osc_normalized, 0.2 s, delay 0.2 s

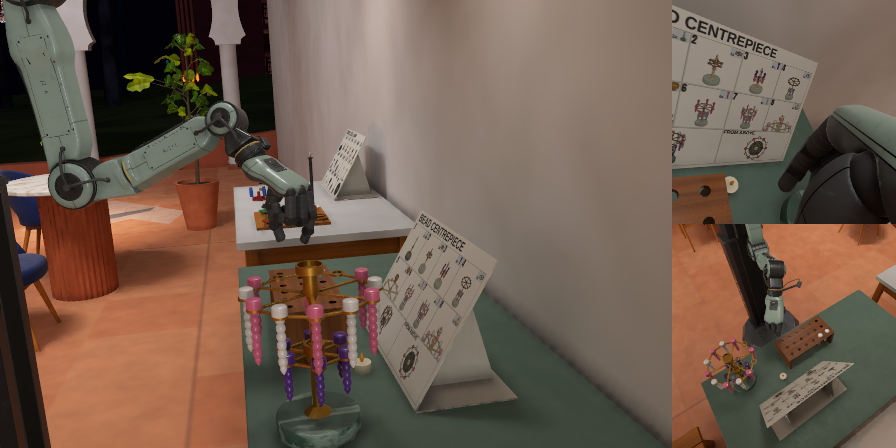R 534 -167 275, 2 -2 -100, 73 -68 3, 22, tips 19 27 149, 20 85 150, 8 52 89, -13 49 79. Camera 400 -1418 594, 17 96 -23, 98 -19 -5

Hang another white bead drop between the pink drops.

[0.088, 0.213, -0.074, 0.002, -0.001, -0.014, 0.62, 0.000, 0.000, 0.000, 0.000, 0.000, 0.000, 0.000, 0.000, 0.000, 0.000, 0.000, 0.000]
